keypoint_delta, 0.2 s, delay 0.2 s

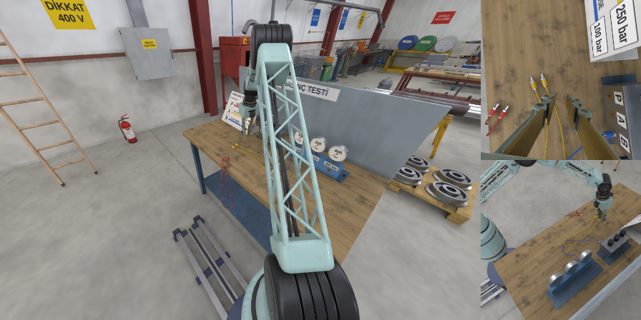R 47 602 1070, -5 99 11, 89 0 45, 29. Base. Camera 716, 0 62 78, 100 0 0

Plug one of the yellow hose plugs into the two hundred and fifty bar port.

R457509507500500483483500507 B500500500
